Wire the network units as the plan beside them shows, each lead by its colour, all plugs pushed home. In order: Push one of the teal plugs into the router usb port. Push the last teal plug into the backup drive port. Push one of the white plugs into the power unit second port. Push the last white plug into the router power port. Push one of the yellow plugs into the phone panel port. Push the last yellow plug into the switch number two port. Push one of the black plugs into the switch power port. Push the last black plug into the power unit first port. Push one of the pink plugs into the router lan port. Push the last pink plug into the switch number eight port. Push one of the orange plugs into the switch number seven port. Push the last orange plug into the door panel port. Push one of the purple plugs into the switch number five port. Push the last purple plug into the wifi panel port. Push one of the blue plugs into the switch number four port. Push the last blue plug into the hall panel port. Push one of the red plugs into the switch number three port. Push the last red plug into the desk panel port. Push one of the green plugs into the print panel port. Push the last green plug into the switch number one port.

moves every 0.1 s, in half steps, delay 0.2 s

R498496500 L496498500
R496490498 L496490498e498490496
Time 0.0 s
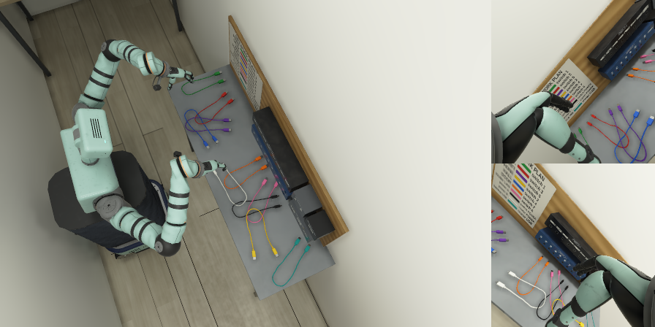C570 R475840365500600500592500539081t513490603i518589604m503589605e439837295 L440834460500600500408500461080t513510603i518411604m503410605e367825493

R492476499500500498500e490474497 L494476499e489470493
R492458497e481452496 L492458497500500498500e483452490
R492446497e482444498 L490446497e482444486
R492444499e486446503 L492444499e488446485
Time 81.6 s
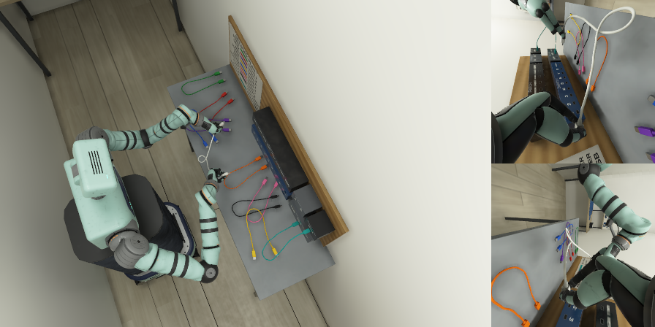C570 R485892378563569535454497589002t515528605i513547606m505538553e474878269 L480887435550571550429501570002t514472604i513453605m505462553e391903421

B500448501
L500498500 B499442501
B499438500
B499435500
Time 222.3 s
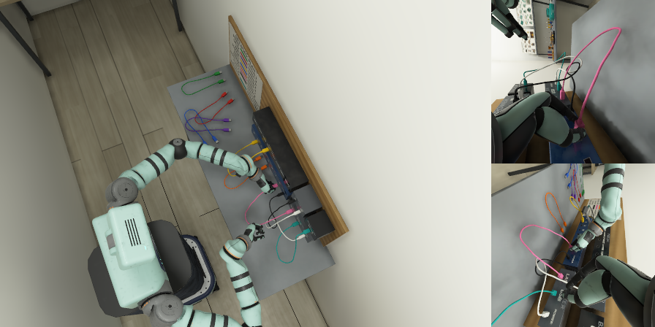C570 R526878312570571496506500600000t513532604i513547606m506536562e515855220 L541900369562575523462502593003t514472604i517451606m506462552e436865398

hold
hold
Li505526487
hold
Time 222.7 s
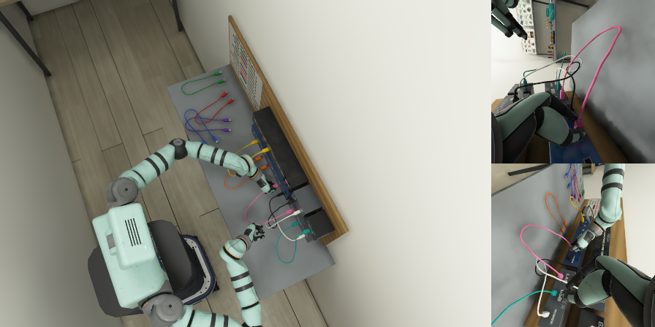C570 R526878312570571496506500600000t513532604i513547606m506536562e515855220 L541900369562575523462502593003t513472604i513451605m506462552e436865398

hold
L504496504t503472487i506529485
L509496505t503470485i506531482
L513498507i507531482
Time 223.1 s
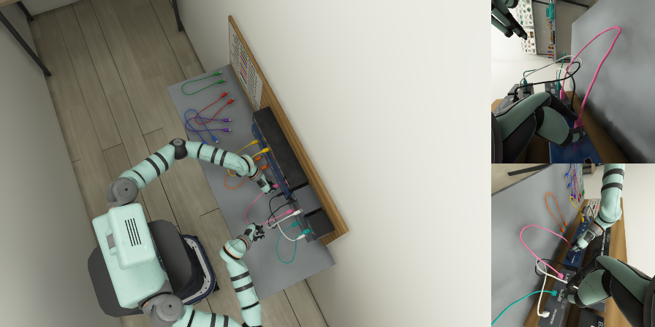C570 R526878312570571496506500600000t513532604i513547606m506536562e515855220 L541900369562575523462502593003t514472604i513451606m506462552e436865398

L517498508t502469484
L519498510
L517498510
hold
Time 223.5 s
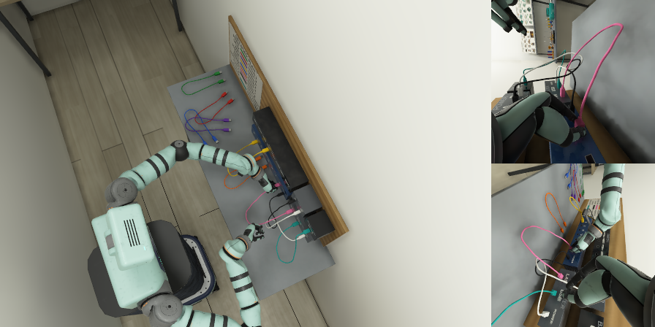C570 R526877312570571496506500600000t513532604i513547606m506536562e515855220 L543900370562575523463502593002t516472604i513451605m506462552e439865396

hold
L504500504t501470485i507531482
L496502500
L496502500
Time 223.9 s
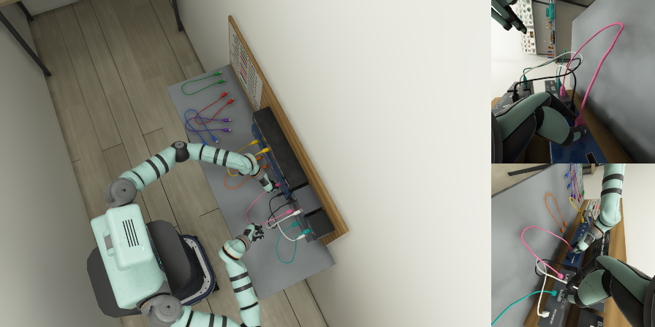C570 R526878312570571496506500600000t513532604i513547606m506536562e515855220 L543900370562575523463502593002t517471604i513451605m506462552e439865396

L498500500
hold
hold
hold
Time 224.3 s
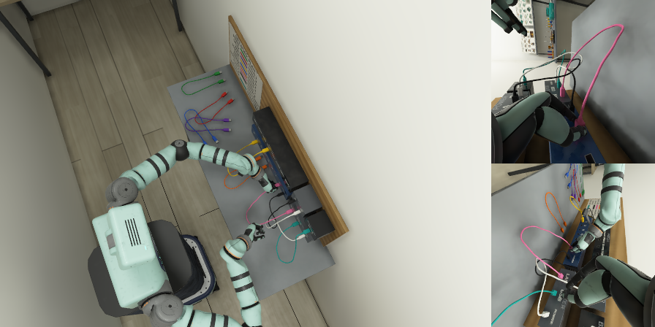C570 R526878312570571496506500600000t513532604i513547606m506536562e515855220 L543900370562575523462502593002t516472604i513451605m506462552e438865397

hold
Re496520502
Re489554511
Re483576514
Re478584520
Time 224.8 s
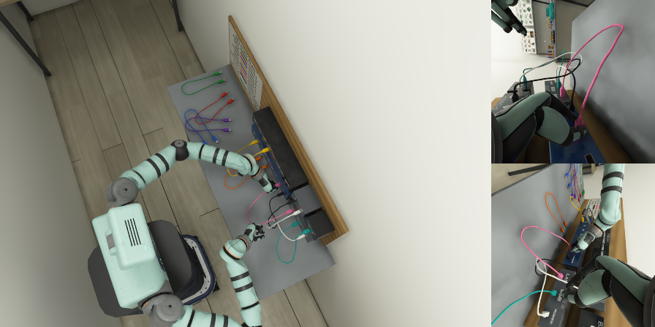C570 R526878312570571496505500600000t513532604i513547606m506536562e514860221 L543900370562575523462502593002t516472604i513451605m506462552e438865397

Re472580525
Re480552518
hold
hold
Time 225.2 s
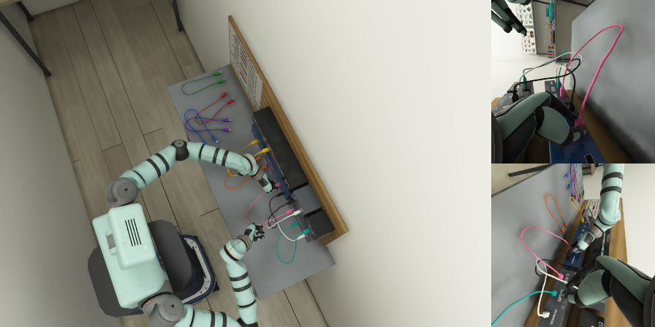C570 R526878312570572496505500600000t513532604i513547606m506536562e509875225 L543900370562575523462502593002t516472604i513451605m506462552e438865397

R498500498500498498500 Lt502471486i506530483
R491510491500492498500 Lt501485495i503516494
R484522480500484500500 L498498500t500501500i500499500
R477538470500476500500 L498496500
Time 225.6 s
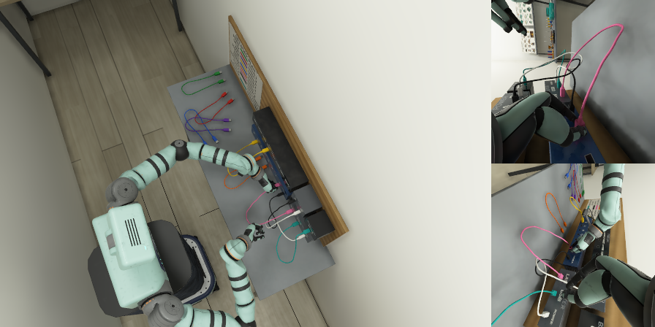C570 R526878311570571497504500600000t513532604i513547606m506536562e508876223 L543900370562575523462502593002t516472604i513451605m506462552e438865397

R474550466500472500500 L496494500t500501500i499499500
R472554463500468500500 L487480495t500502500i500499500
R472554461500466500500 L473466491t497496499i501507498m500501510
R472552461500468500500 L447460477t498487496i502515495m500501508e467474534
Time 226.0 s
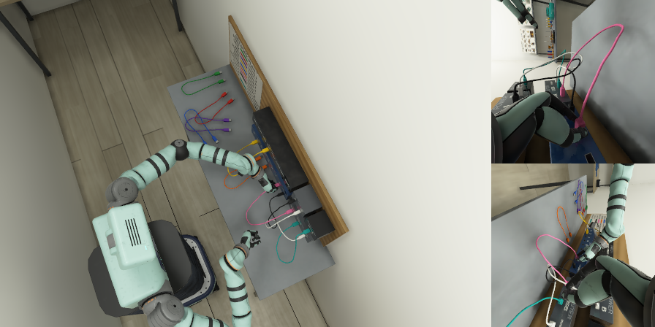C570 R521888305570571510485500599000t513532604i513547606m506536562e501879207 L543900370562575523462502593006t516474604i513448606m506462552e437864398

R474548464500470500500 L424460462t499482494i503518493m500500503
R479540472500474502500 L418464444502492500500t501483494i503516493m500500497
R484530480500480502500 L424472427502482500500t499503502i499495502m500500503
R493514489 L441482414502474500500t500502501i500498501e507522489
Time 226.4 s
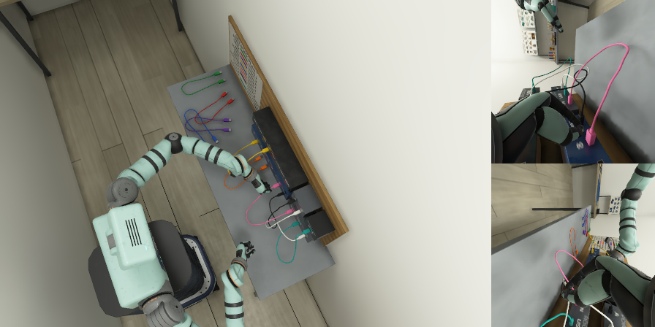C570 R516899298566571526462500593000t513532604i513547606m506536562e493877192 L530892364562574525461502592000t513466602i515458603m506463559e429859406

R498502496 L452488406504466498500t501488496i502511495m500500502e533540466
L456490404504462498500t500499500i500499500m500500501
L458488408504462496500t501490496i501508496m500500499
L464490423504468496500t500502502i499496502m500500502
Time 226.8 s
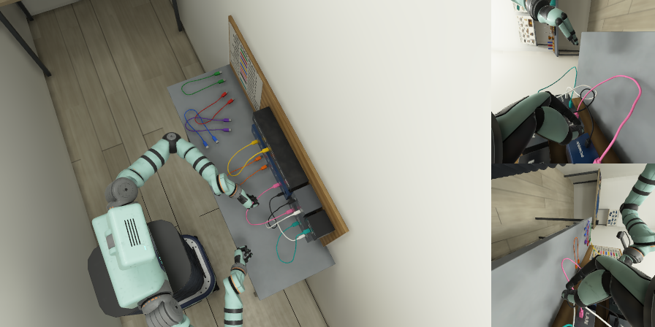C570 R514903296563571531457500590000t513532604i513547606m506536562e492875190 L518888345556573540442500581000t513466603i514458603m506463561e434865400

L472492443502478498500t500496499i500503499m499500500
L483496468502488500500t501488495i502511495m500500498
Lt500502501i500498501m500500501
Lm500500501
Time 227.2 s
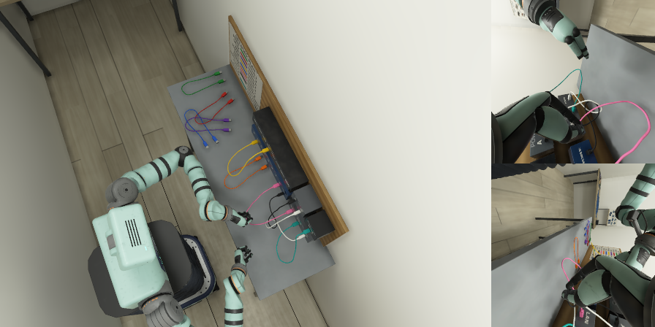C570 R514902296563571531457500590000t513532604i513547606m506536562e492875190 L511887331548571551427501568000t513466604i514456604m505463562e443870389

hold
hold
hold
B500502500
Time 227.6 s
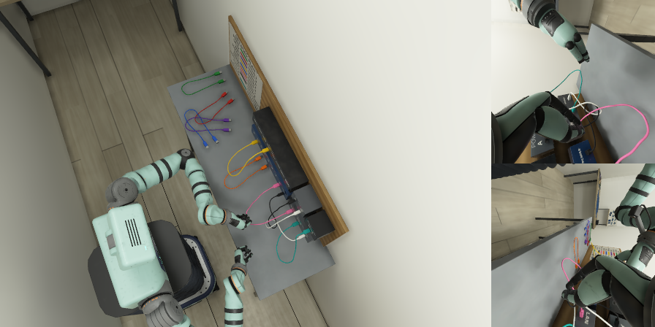C570 R514902296563571531457500590000t513532604i513547606m506536562e492875190 L511887330548571552426500567000t512468605i514453606m505463562e443870389

B500510500
B501522500
B501534500
B501544499
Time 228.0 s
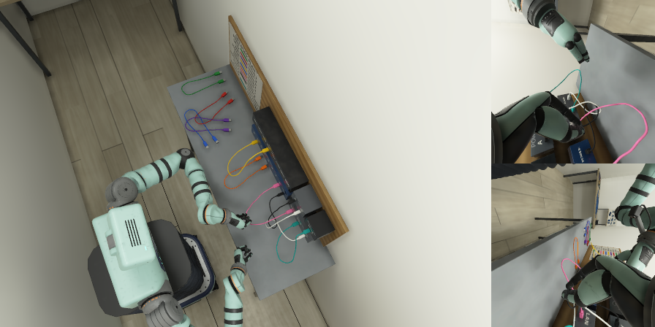C570 R512903300563571531457499590000t513532604i513547606m506536562e491876195 L509887335547570553426499567000t513468605i514453606m505463562e441870394

B502551499
B502558499
B502563500
B502564500
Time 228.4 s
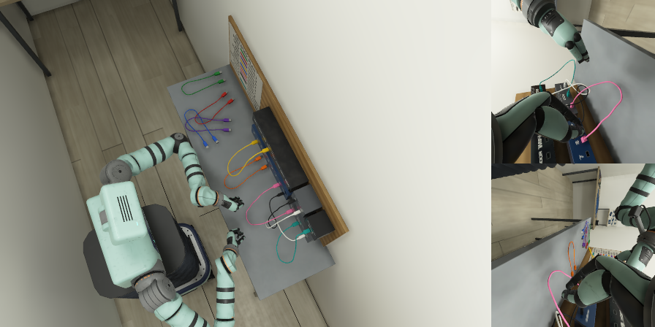C570 R503902320563571530457500590000t513532604i513547606m506536562e482876215 L500887355548571552426500567000t513468605i514453606m505463562e432870414

L496496500 B502564499
B501562499
B501558500
B501551500
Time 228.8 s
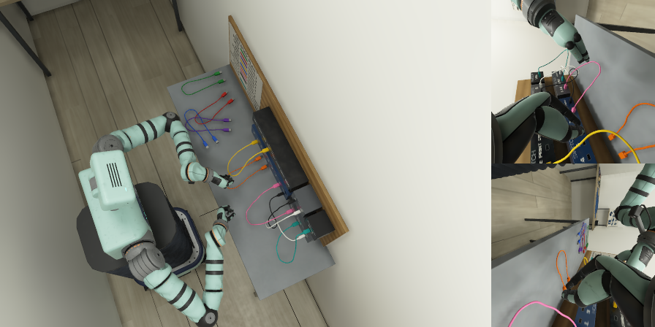C570 R491902349564571530457500590000t513532604i513547606m506536562e470875240 L487887383548571552426500568000t513468605i514453606m505463562e421870439

B501542499
B501532499
B501522500
B501510500
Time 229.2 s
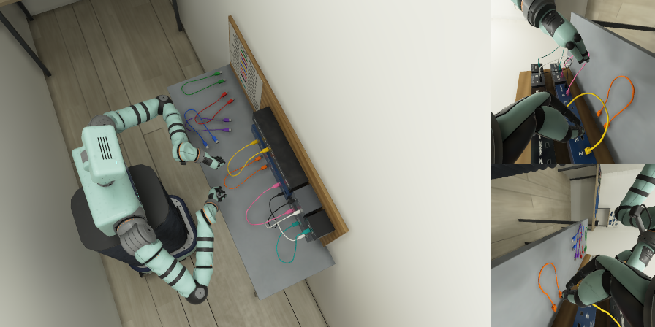C570 R484902363564571530457500590000t513532604i513547606m506536562e462875257 L480887398548571552426501568000t513468605i514453606m505463562e413870456

hold
hold
hold
hold
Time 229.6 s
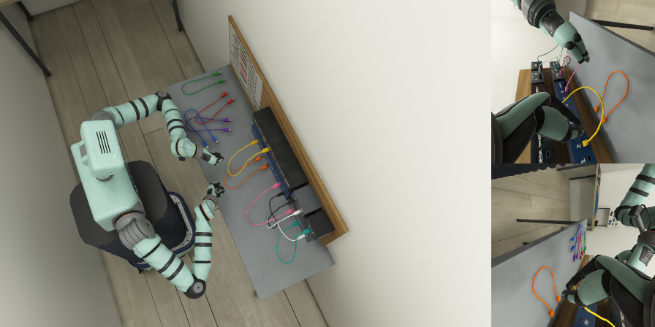C570 R484903364564571530457500590000t513532604i513547606m506536562e461875259 L480887399548571552426500568000t513468605i514453606m505463562e413870458

hold
hold
hold
hold
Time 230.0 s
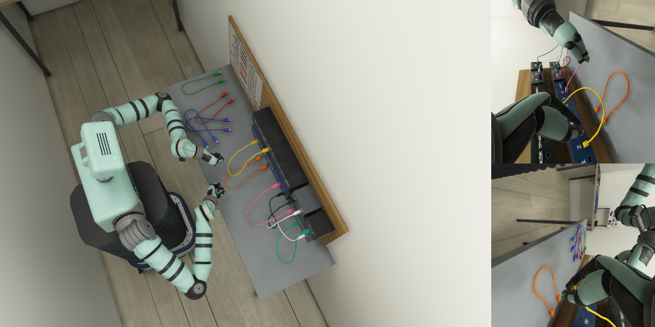C570 R483902365564571530457500590000t513532604i513547606m506536562e461875259 L480887400548571552426500568000t513468605i514453606m505463562e412870459

R518508500 L513496505
R541520506 L529496513
R562532518500498500500 L546496519500502500500
R575538528500496500500 L553494523
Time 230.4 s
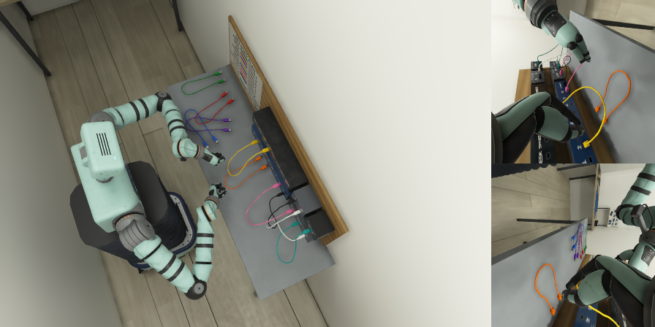C570 R488905365564571530457500590000t513532604i513547606m506536562e462875260 L483887400548571552426500568000t513468605i514453606m505463562e413869458

R579540530500494500500 L546494519
R579540530500494498500 L534494515
R579534540500492498500e536500561 L515496507
R574526551500488500500t500497500i500503500e538502575 L502496502
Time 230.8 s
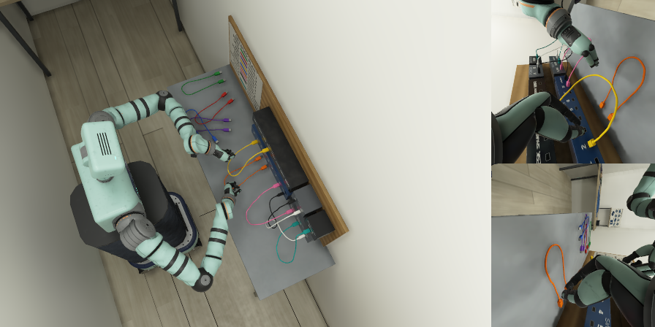C570 R506915371562571533454500589000t513532604i513547606m506536562e468875269 L494886404548571552427500568000t513468605i514453606m505463562e415866458

R561516562500490500500t500492500i499508500e532506581
R545506570t500488500i499512500e525510584 L496496502
R534502575e519510585
R528500574
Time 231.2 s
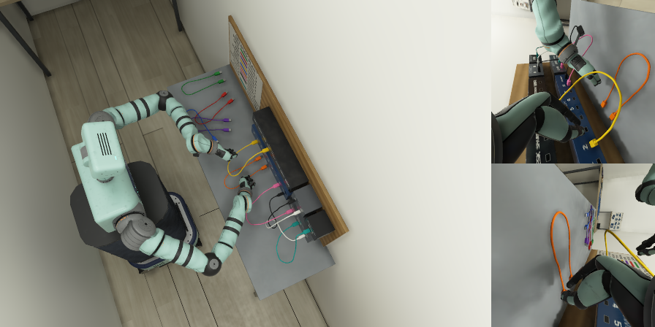C570 R520920384560571537448500585007t512525604i513554606m506536562e475876286 L495886405548571552427500568000t513468605i514453606m505463562e415866458

R525498564 L496496500500502500500
R519498550
R509496529
hold
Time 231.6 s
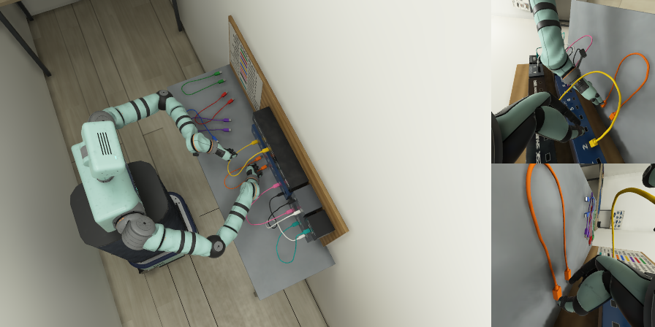C570 R527920398560571537448500585016t512520604i512559606m506536562e478877301 L495886405549571551428500569000t513468605i514453606m505463562e415866458

hold
hold
hold
L498498500
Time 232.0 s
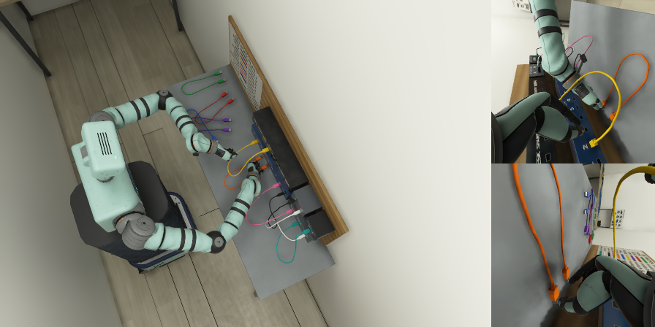C570 R527920399560571537448500586016t512519604i512560606m506536562e478877303 L495886405549571551428500569000t513468605i514453606m505463562e415866458

hold
hold
R496496500
L496498500
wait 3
R507512505
R515528511t500503500i500496500
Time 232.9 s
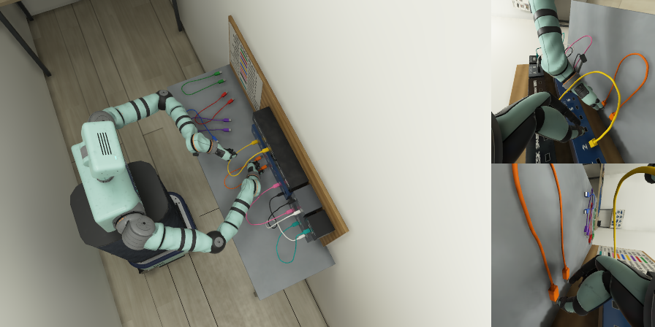C570 R527920399560571537448500586016t512519604i512560606m506536562e478877303 L495886405549571551428500569000t513468605i514453606m505463562e415866458

R513532511500498500500t500505500i500494500
R507528505i500493500
R500514502t500505500i500493500
Rt500504500i501493500
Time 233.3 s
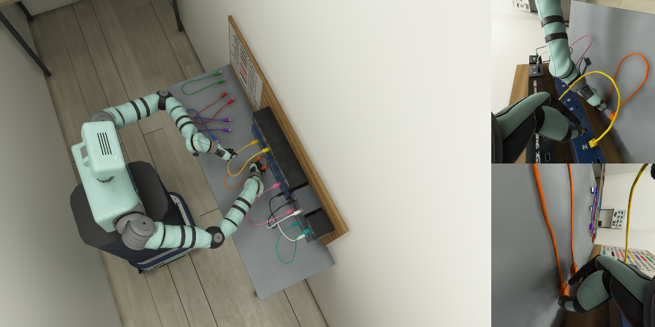C570 R530927401559571537447500585010t513523604i512555606m506536562e476881309 L495886405549571551428500569000t513468605i514453606m505463562e415866458

R498500498
Rt500504500i501495499
Rt501504499i502491497
Rt501514495i503481493m500500498
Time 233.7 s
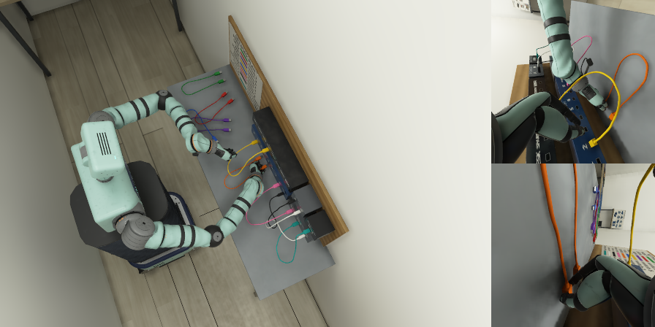C570 R530927401560571538447499585005t512526605i513552607m506536562e475881309 L494886405549571551428500569000t513468605i514453606m505463562e415866458

Rt503523490i505473487m500500497
Rt503525489i505472486
Ri506472486m500500497 L498496500
Rm500500497
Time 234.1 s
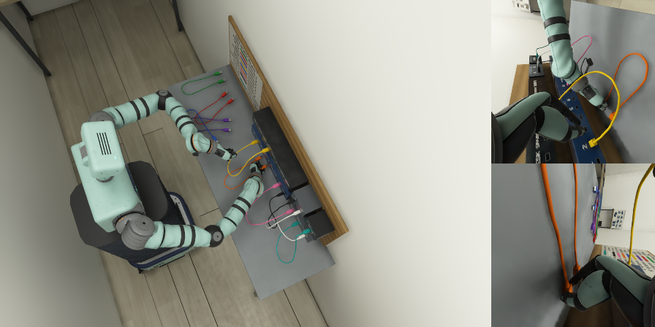C570 R530927402560571538447499585002t513528604i513550606m506536559e475881309 L494886405549571551428500569000t513468605i514453606m505463562e415866458

hold
Rm500500497
R498498496t503522490i505474487
R493482489500502500500
R488466479t503521491i505475488m500500498
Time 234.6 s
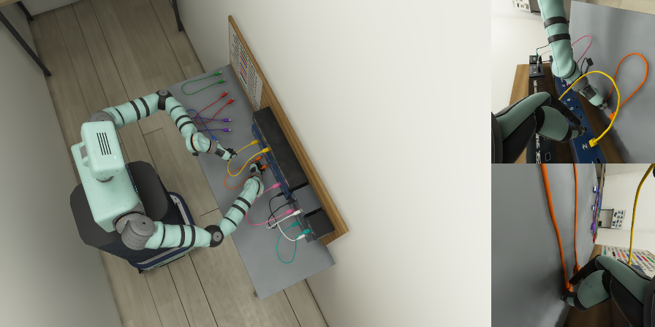C570 R530927401560571537447499585002t513528604i513550606m506537556e475881309 L494886405549571551428500569000t513468605i514453606m505463562e415866458

R482454462502506500500t502514495i503482493
R476450446502510500500t502517494i503479491m500501498
R478448438502508500500t502520492i504477489
R485444437504506502500t503523491i503475488
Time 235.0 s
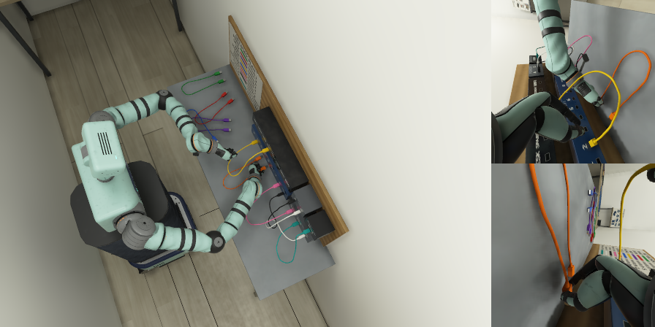C570 R528920395561571536451499587003t513528604i514549606m506537554e477876296 L495886405549571551428500569000t513468605i514453606m505463562e415866458

R496440442504506502500
R507438447502506500500
R518440456502506500500t505523490e502458464
R523448467502506502500
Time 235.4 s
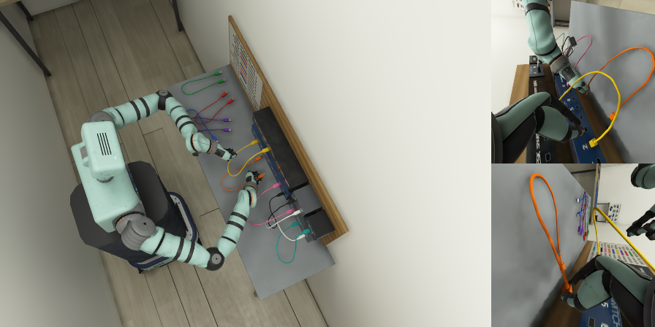C570 R526909382563570534456497590003t512527604i513549606m506538553e477869282 L494886405549571551428500569000t513468605i514453606m505463562e415866458

R527464487t504519493i503480491
R526484503t503512496i502486495
R517494506t502510497i501489496
R504496504
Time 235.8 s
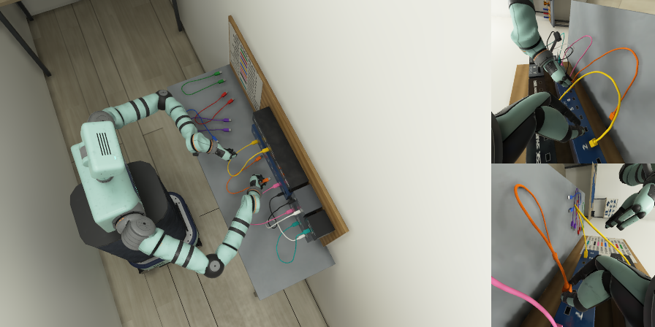C570 R531900376564570533459495591003t513527604i515549606m506538553e478864280 L494886405549571551428500569000t513468605i514453606m505463562e415866458

Rt502510497
Rt502511497i502488496
Rt502512496
Ri502487495
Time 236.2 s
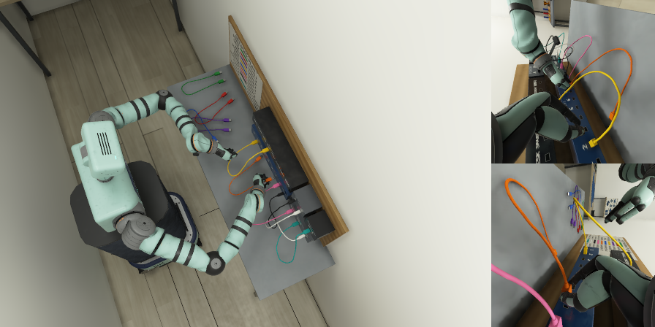C570 R533900377564570533458495591004t513527604i513549606m506538553e478865281 L495886405549571551428500569000t513468605i514453606m505463562e415866458

Rt501513496
R500498504496498502500
R503498506490498505500
R507498505
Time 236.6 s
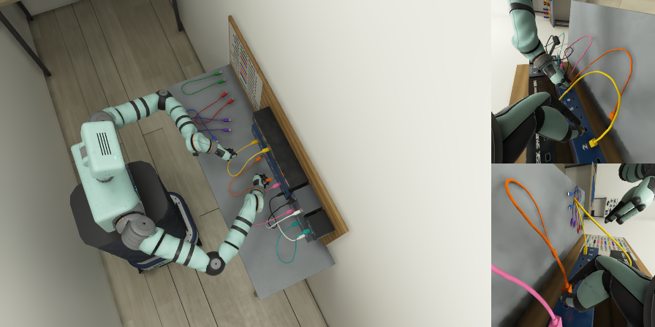C570 R533900377563570532458496591004t514527604i513549606m506538553e479864282 L495886405549571551428500569000t513468605i514453606m505463562e415866458

R507496507496500500500
R507496507498500500500
R507496505
R504496502
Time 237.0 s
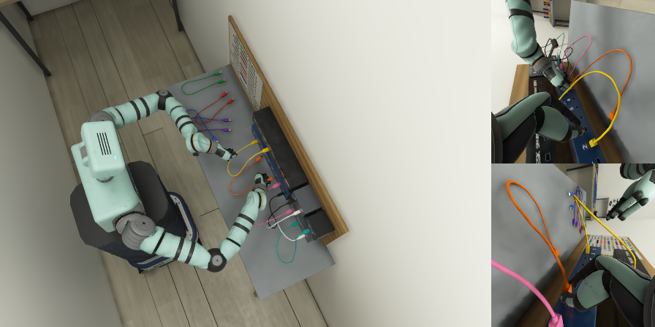C570 R535900378561573530458499591004t514527604i513549606m506538553e480864285 L495886405549571551428500569000t513468605i514453606m505463562e415866458

Rt501514496i503486495
Rt501516494i503483493
Rt501519493i503481492
Rt502521492i504478490
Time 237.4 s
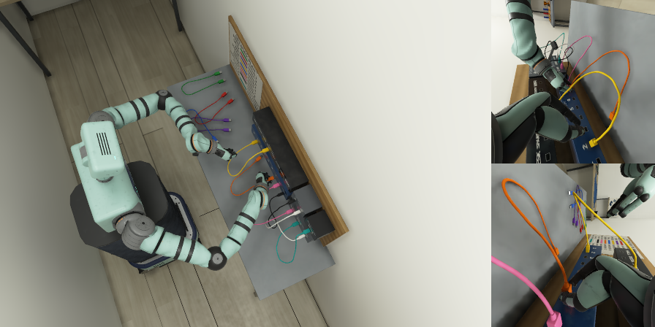C570 R536900379561573530458499591004t514527604i514549606m506538553e480864286 L494886405549571551428500569000t513468605i514453606m505463562e415866458

Rt502523490i504476488
Rt501516494i501482492
Rt502518493i504481492
Rt501515495i501483493
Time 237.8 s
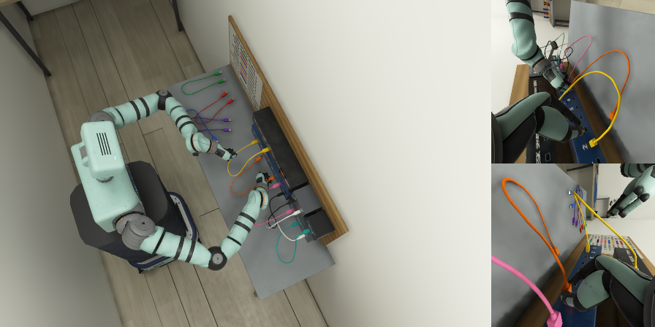C570 R536900379561573530458499591003t514528604i514549606m506538553e480864286 L494886405549571551428500569000t513468605i514453606m505463562e415866458

R496498500t500519493i498481491
Rt501521492i503478490
Rt501516494i500483493
hold
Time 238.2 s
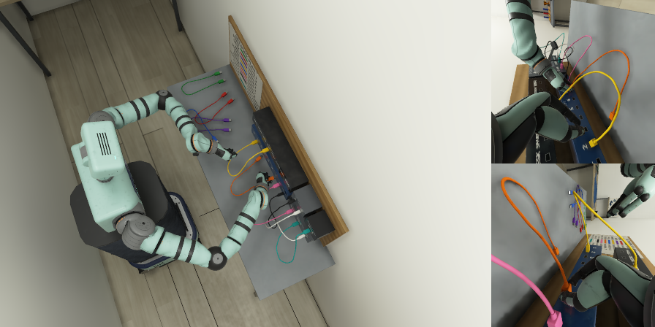C570 R536900378561573530458499591004t514527604i517549606m506538553e480864286 L494886405549571551428500569000t513468605i514453606m505463562e415866458

R500496502t502522492i503478490
R507496505t503526489i505474487
R513498507t503529487i506471485
R515498507t504531484i507469482
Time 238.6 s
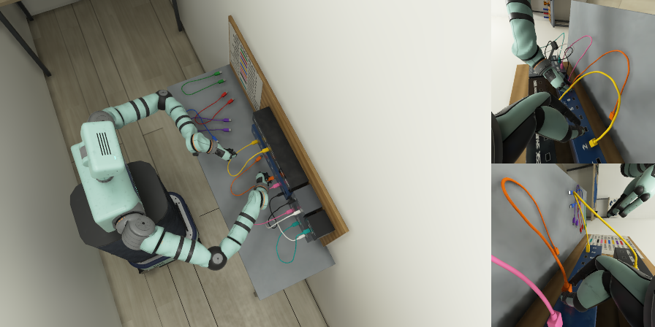C570 R536900379561573530458499591003t514527604i513549606m506538553e480864286 L494886405549571551428500569000t513468605i514453606m505463562e415866458

R517496506t502530484
R519496510i507468481
R519498510t502529485
hold
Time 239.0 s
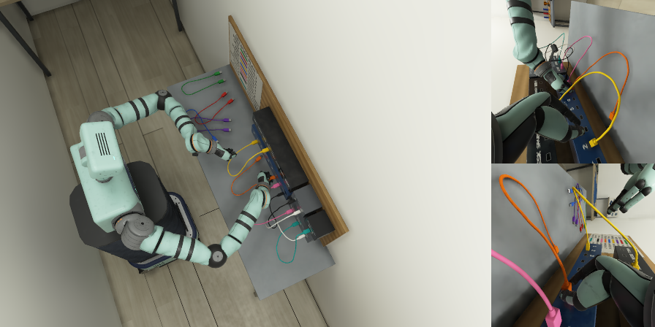C570 R539900380561573530457499590002t516529604i513549606m506538553e481864289 L494886405549571551428500569000t513468605i514453606m505463562e415866458

R509498505
R500500500
R496500498
R496498498
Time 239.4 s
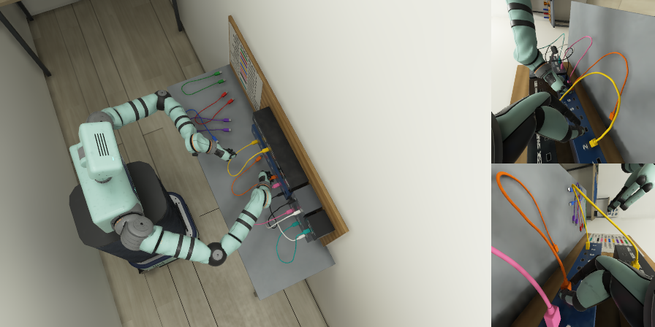C570 R539900380561573530457499590002t517528604i513549606m506538553e481864289 L494886405549571551428500569000t513468605i514453606m505463562e415866458

hold
hold
R504498504t502531484i507467479
R509498505t503532483i508465478
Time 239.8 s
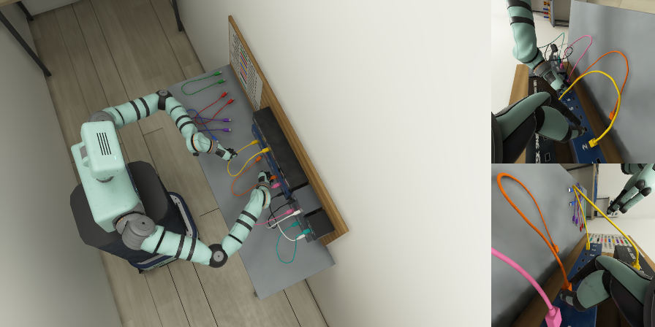C570 R538900380561573530458499591003t516528604i513549606m506538553e481864288 L495886405549571551428500569000t513468605i514453606m505463562e415866458

R513498507t503533482
R517500508
R521500510
R523500510
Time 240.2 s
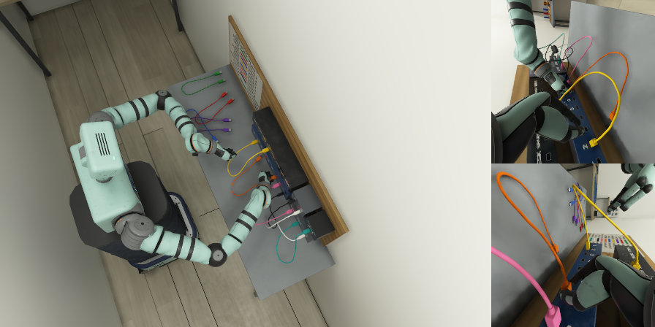C570 R539900380561573530457499590002t517528604i514548606m506538553e481865290 L494886405549571551428500569000t513468605i514453606m505463562e415866458

R521500510
R517502508
R508502503
R500502500
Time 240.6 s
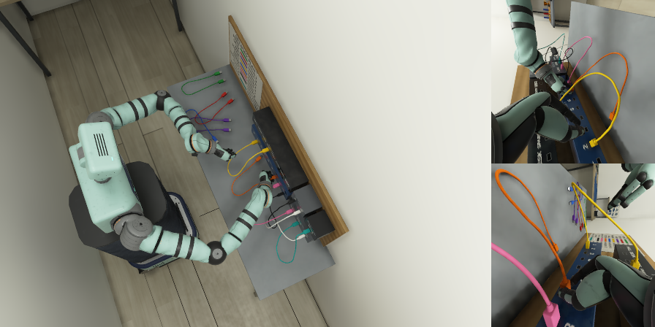C570 R540900380561573530457499590002t521528603i514548606m506538553e481865291 L494886404549571551428500569000t513468605i514453606m505463562e415866458

R500502502
R500500502
hold
hold
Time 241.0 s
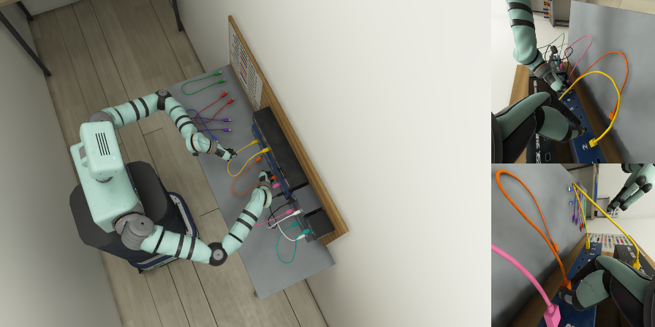C570 R539900380561573530457499590002t519528603i513548606m506538553e481864290 L495886405549571551428500569000t513468605i514453606m505463562e415866458

Rt500525488i506472485
Rt500509497i502490496
Rt500499500i500501500
Rt500499500i500501500
Rt500499500i500502500
Rt500499500i500502500
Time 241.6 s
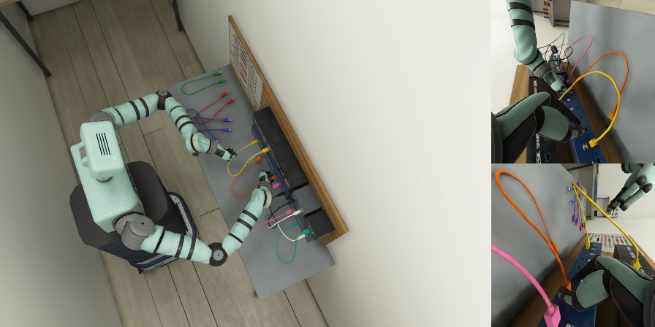C570 R540900380561573530458499591005t519526604i513550606m506538553e481864290 L494886405549571551428500569000t513468605i514453606m505463562e415866458

Rt499495500i499507500m500500501
R496494498t496493500i499507499m500500502
Rt495494501m500499506
Rt495499501i500502500m500499504
